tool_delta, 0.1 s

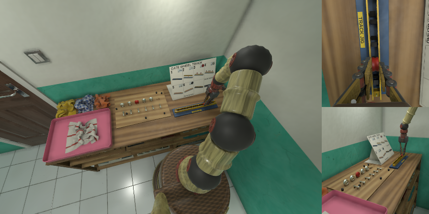R 382 862 569, 0 100 0, -24 0 97, 16. Base. Camera 932, 0 85 52, 100 0 0

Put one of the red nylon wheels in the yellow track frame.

R500499502500500500493 B500500500
